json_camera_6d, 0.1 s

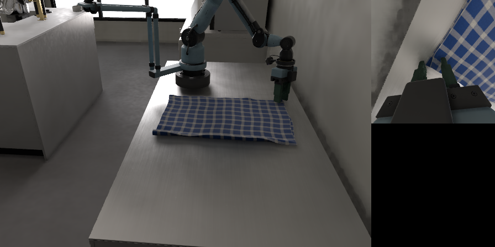R 376 -100 1237, 0 92 40, -79 25 -56, 34. Camera 540, 0 -87 -49
{"arm": {"position": [0.376, -0.100, 1.237], "rotation": [0.613, 0.312, -0.726, -0.790, 0.246, -0.561], "gripper": 0.034}}

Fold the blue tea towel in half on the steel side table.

{"arm": {"position": [0.376, -0.100, 1.237], "rotation": [0.613, 0.312, -0.726, -0.790, 0.247, -0.561], "gripper": 0.027}}
